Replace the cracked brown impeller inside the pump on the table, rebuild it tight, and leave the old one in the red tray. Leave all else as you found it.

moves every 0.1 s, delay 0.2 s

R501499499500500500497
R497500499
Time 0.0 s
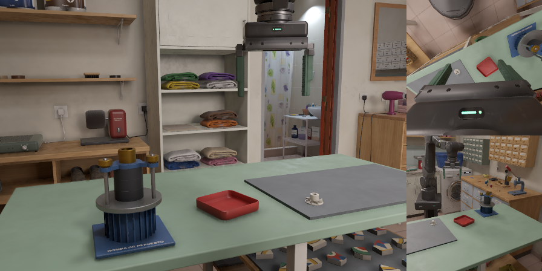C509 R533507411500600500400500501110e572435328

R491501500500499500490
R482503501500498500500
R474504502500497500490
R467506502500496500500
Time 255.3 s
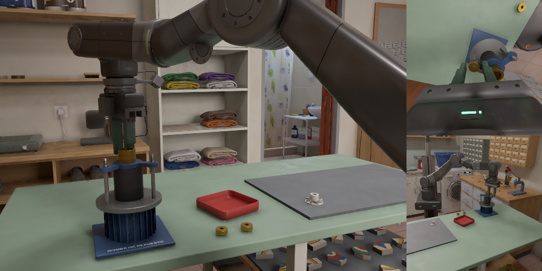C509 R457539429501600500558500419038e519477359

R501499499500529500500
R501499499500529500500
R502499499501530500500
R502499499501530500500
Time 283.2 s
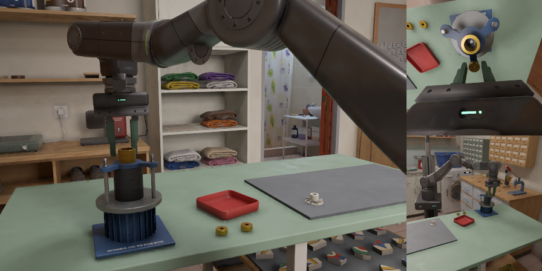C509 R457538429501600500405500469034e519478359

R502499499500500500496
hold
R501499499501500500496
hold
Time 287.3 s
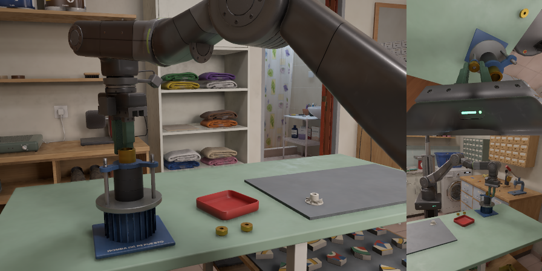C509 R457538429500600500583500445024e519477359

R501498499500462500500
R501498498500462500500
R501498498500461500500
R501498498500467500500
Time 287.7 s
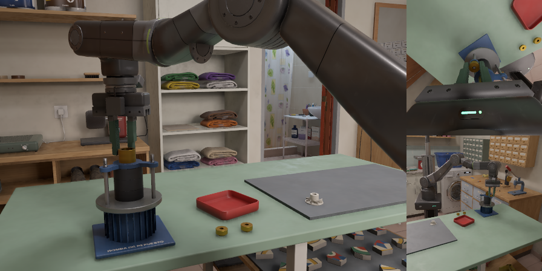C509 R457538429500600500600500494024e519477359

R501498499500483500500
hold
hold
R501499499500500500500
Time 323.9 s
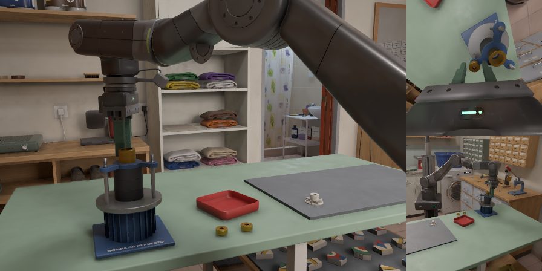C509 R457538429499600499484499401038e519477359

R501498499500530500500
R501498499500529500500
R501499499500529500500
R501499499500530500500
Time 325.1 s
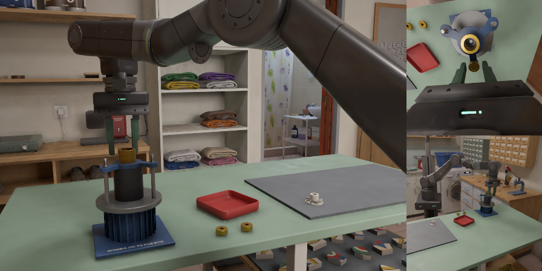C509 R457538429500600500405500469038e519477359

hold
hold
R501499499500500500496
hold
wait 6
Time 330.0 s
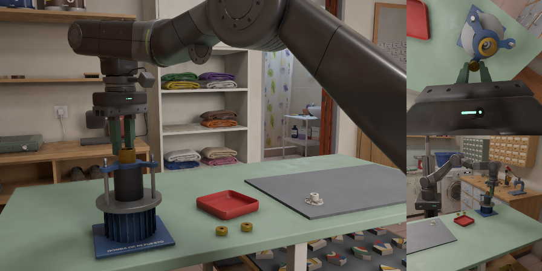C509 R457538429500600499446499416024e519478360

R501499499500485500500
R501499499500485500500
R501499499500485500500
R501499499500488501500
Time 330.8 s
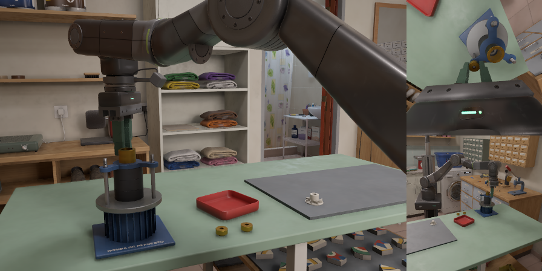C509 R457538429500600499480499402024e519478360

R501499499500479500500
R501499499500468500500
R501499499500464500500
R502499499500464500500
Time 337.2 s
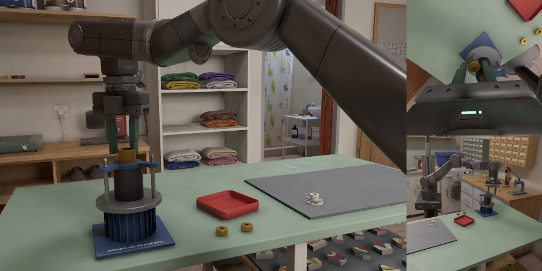C509 R457538429500600499595499469038e519478360

R501499499500530500500
R500499499500530500500
R501499499500530500500
R501499499500530500500
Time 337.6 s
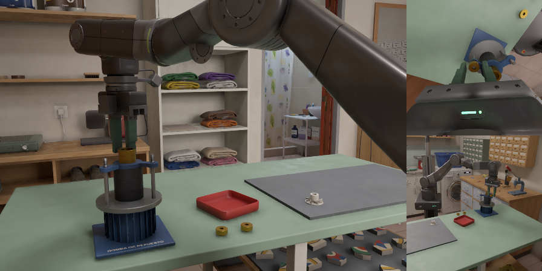C509 R457538429500600499567499426038e519477360

R501498499500530500500
R501499499500529500500
R501499499500529500500
R501499498500530499500
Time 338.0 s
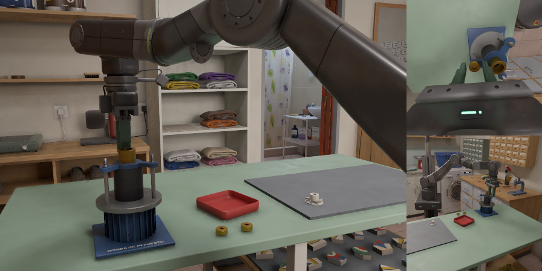C509 R457538429499600499527499404038e519477360

R501499498500530499500
R501499499500530500500
R501498499500530500500
R501498499500530500500
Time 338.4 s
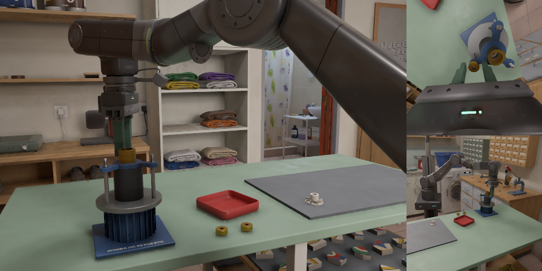C509 R457538429500600499487499401038e519477359

R501499499500530500500
R501499499500529500500
R501499499500529500500
R501499499500530500500
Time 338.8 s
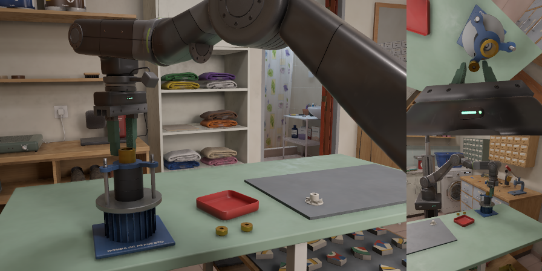C509 R457538429499600499443499418038e519477359

R502499499500530500500
R502499499500530500500
R501499499500526500500
R501499499500514500500
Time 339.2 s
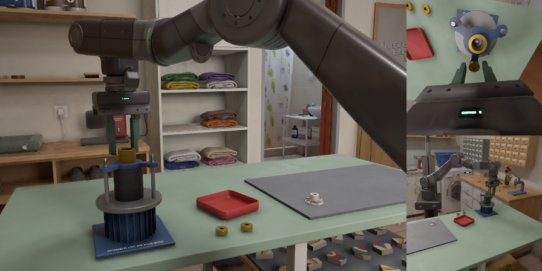C509 R457538429499600500410499457038e519477359

hold
hold
R501499498
hold
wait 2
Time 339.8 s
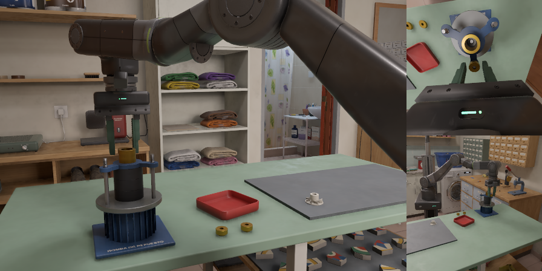C509 R457538429499600500405499468038e519477359

R501499499501500500496
hold
hold
hold
R501498499500500501496
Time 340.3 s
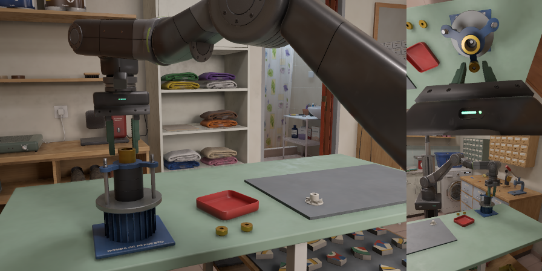C509 R457538429500600500405500468036e519477359

hold
R501499499500500500496
hold
R501499499500500500496
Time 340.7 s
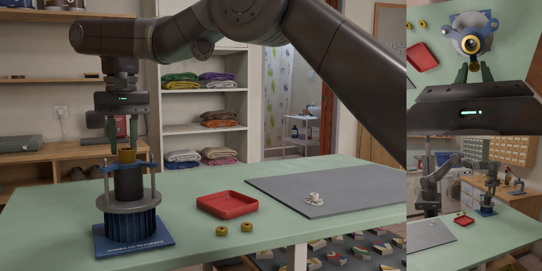C509 R457538429499600500405499468026e519477359

hold
R501498499500500500496
hold
hold
hold
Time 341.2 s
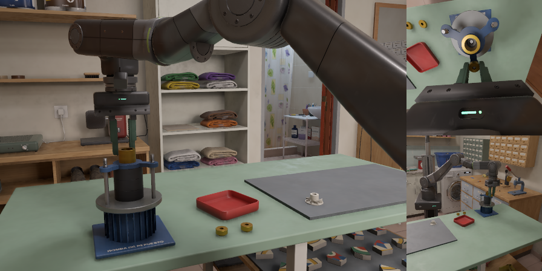C509 R457538429499600500405499468024e519477359

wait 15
R501498499500495500500
R501498499500481500500
R501498499500467500500
R501498498500462500500
R501498498500462501500
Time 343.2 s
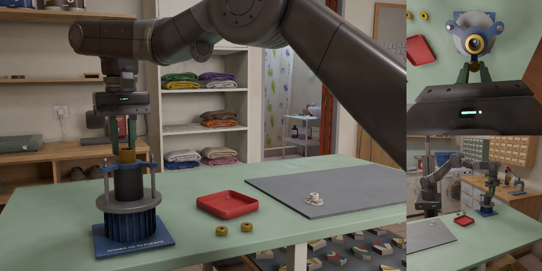C509 R457538429499600500418499443024e519477359

R501498498500462501500
R501498498500461500500
R501498499500461500500
R501498499500461500500
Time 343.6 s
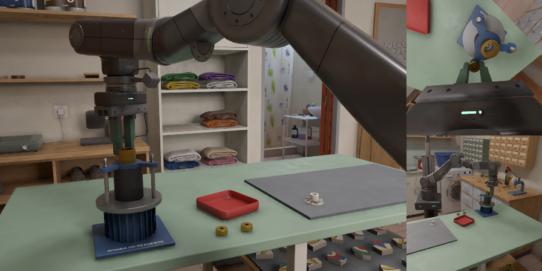C509 R457538429499600499464499407024e519477359

R501498499500462500500
R501498499500462501500
R501498499500461501500
R501498499500461500500
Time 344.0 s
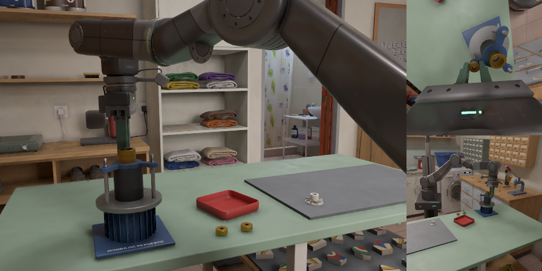C509 R457538429499600499522499403024e519477360

R501498498500462500500
R501498498500462500500
R501498498500461500500
R501498499500461501500
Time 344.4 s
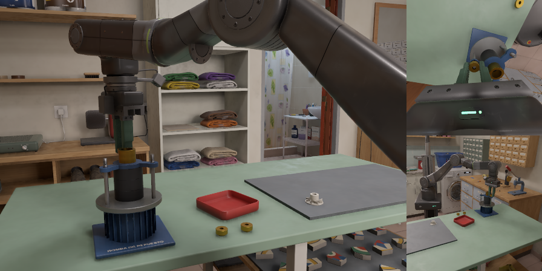C509 R457538429500600499573499432024e519478360

R501498499500461501500
R501498499500462500500
R501498499500462500500
R501498499500461501500
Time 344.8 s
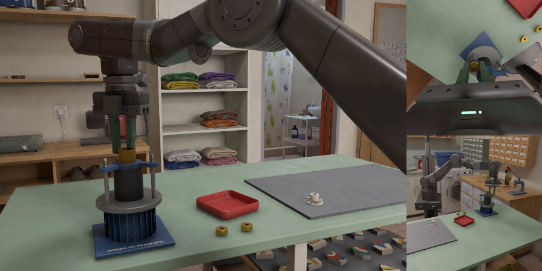C509 R457538429501600499599499485024e519478360

R501498499500466501500
R501498499500481501500
hold
hold
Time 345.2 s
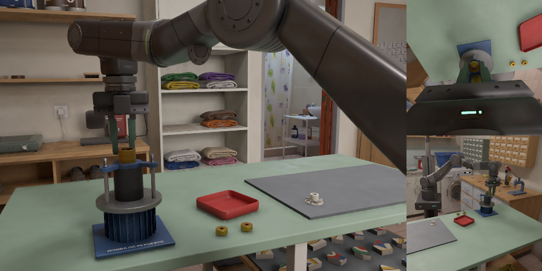C509 R458538429501600499595500531024e519478360

R501499499500500500500
hold
R501498499
hold
R501499499
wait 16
R501499499500500500515
R501499499500500500514
hold
hold
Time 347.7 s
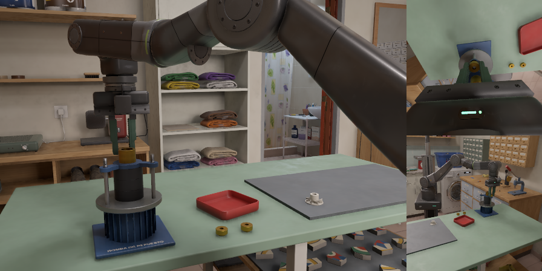C509 R457538429501600499595500532025e519478360

hold
hold
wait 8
R501499499500503500500
R501499499500514500500
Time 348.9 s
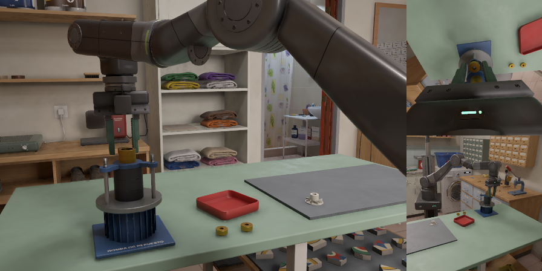C509 R457538429501600499595500532038e518478360

R501499498500525500500
R501499498500529500500
R501498499500530500500
R502499499500530500500
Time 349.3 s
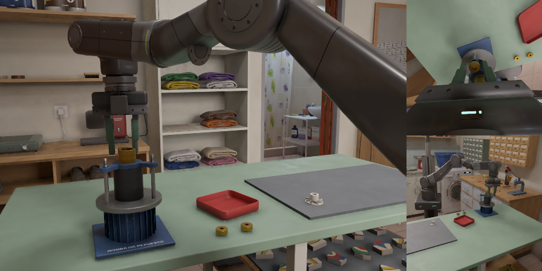C509 R457538429501600498600499506038e519478360

R502499499500530500500
R501498499500530500500
R500498499501530500500
R501499499501530500500
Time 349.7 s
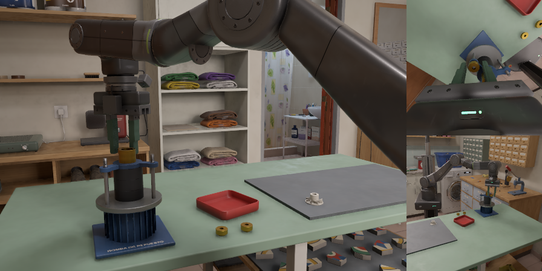C509 R457537429500600498589499455038e519478360

R501499499500530500500
R501499499500530500500
R501499499500529500500
R501498499500529500500
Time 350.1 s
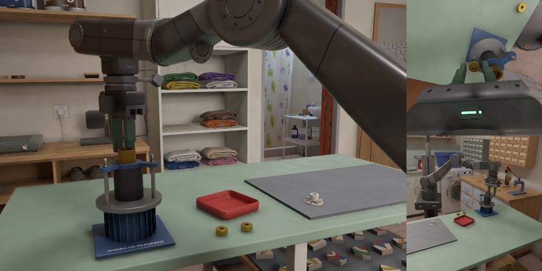C509 R457538429500600499559499419038e519477360

R501499499500530500500
R501499499500530500500
R501499499500530500500
R501499499500530500500
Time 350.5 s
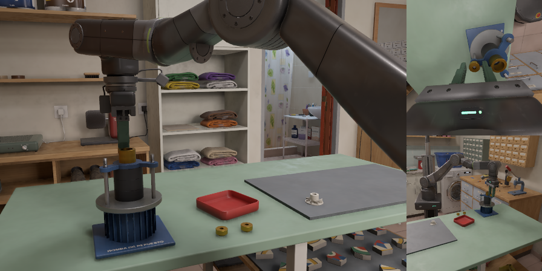C509 R457538429499600499523499403038e519477360

R502499499500530500500
R502498499500529500500
R501498499500529500500
R501499499500530500500
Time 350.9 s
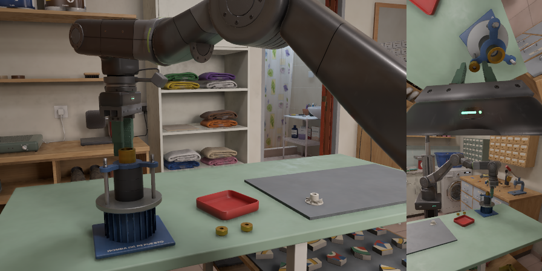C509 R457538429499600499476499403038e519477359

R501500498500530500500
R501499498500530500500
R501498499500530501500
R501499499500530501500
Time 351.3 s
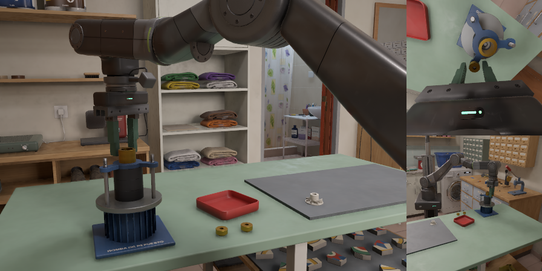C509 R457538429499600500431499428038e519477359

R501499499500530500500
R500499499500526500500
R501499499500515500500
R501499499500505500500
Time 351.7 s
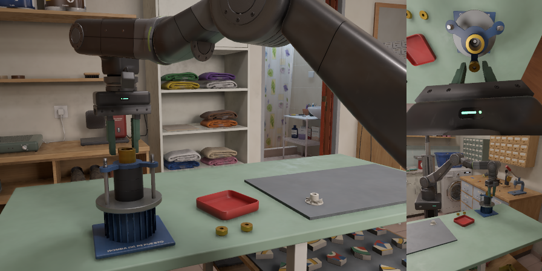C509 R457538429499600500408499460038e520476359

hold
R501499499
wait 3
R501499499500500500496
hold
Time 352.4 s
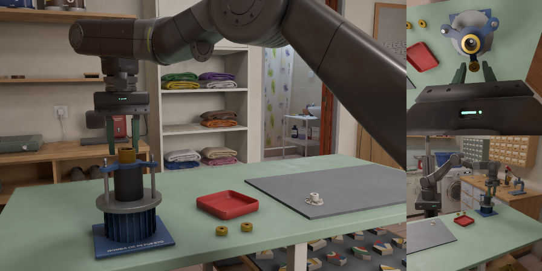C509 R457538429499600500405499468038e519477359

hold
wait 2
R501498499500500500496
hold
R501499498500500500496
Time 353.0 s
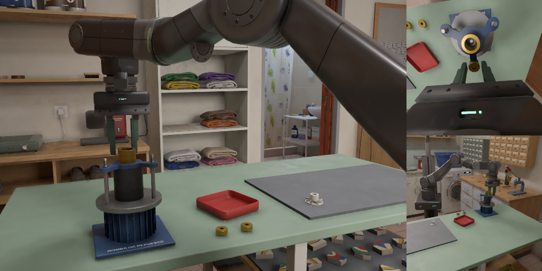C509 R457538429499600500405499468034e519477359

hold
R501499499500500500496
hold
R501499499501500500496
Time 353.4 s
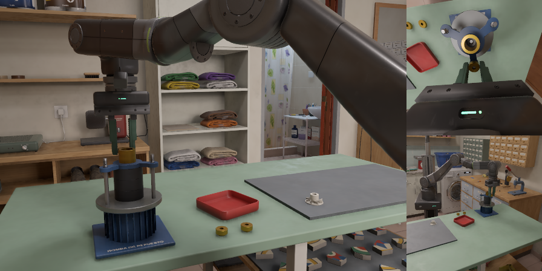C509 R457538429499600500405499468024e519477359

hold
hold
hold
hold
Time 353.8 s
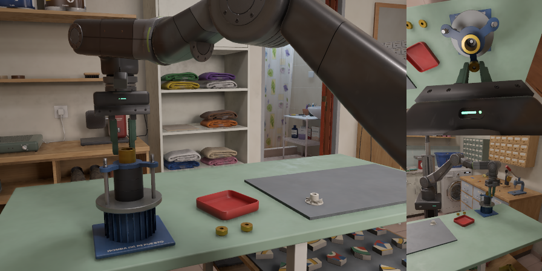C509 R457538429499600501405500468024e519477359

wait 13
R501499499500496501500
R501499499500482501500
R501499499500468500500
R501499499500462500500
R501499499500461500500
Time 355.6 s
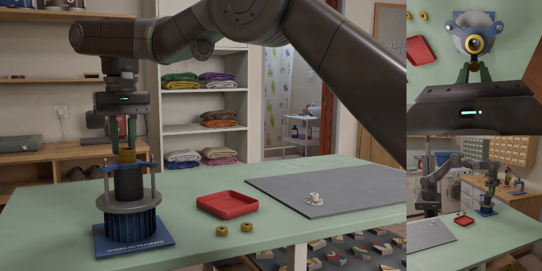C509 R457538429499600500417499445024e519477359

R501499499500461500500
R501499499500462500500
R501499499500462500500
R501499499500461500500
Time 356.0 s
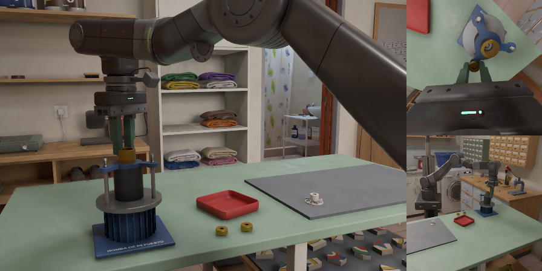C509 R457538429499600499463499407024e519477359

R501499499500461501500
R501499499500462501500
R501499499501462500500
R501499499501462500500
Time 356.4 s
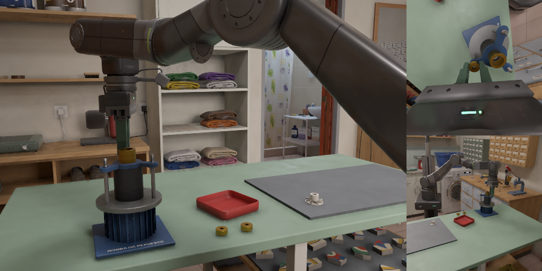C509 R457538429499600498522499402024e519477360

R501499499500461500500
R501499499500461500500
R501499499500462501500
R501498499500462501500
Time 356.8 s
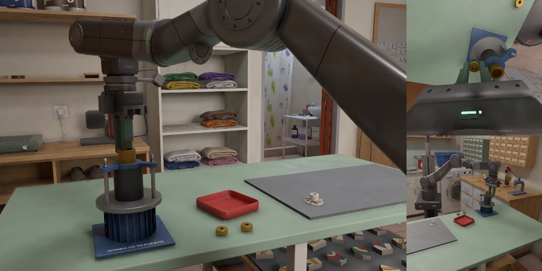C509 R457538429500600498568499426024e519478360

R501498499501461500500
R501499499501461500500
R501499499500462500500
R501499499500462500500
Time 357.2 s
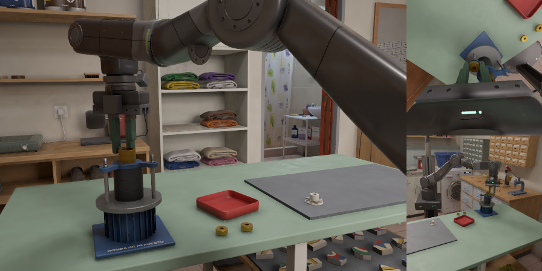C509 R457537429500600499599499485024e519478360

R501499499500465501500
R501499499500480501500
R501499499500494500500
hold
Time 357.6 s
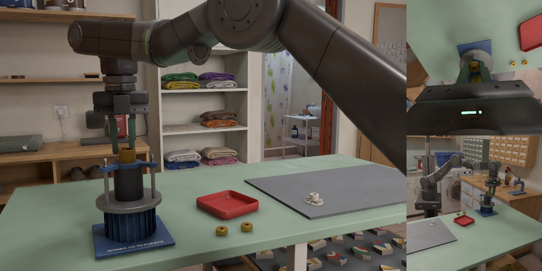C509 R457538429500600499595500531024e519478360

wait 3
R501498499
hold
R502497499
hold
R501498499
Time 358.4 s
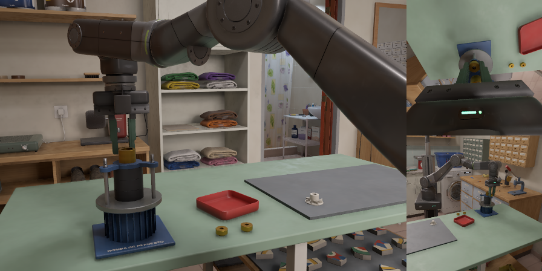C509 R457537429501600499595500532024e519478360

R501498499
hold
R501497498
hold
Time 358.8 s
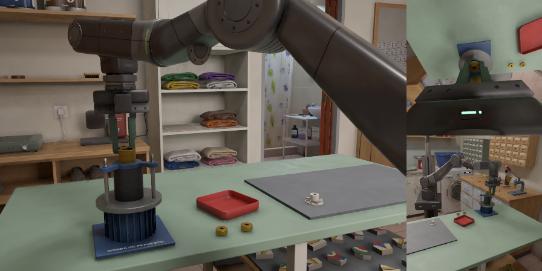C509 R458537429501600499595500532024e519478360

R500498499
hold
R501498499
hold
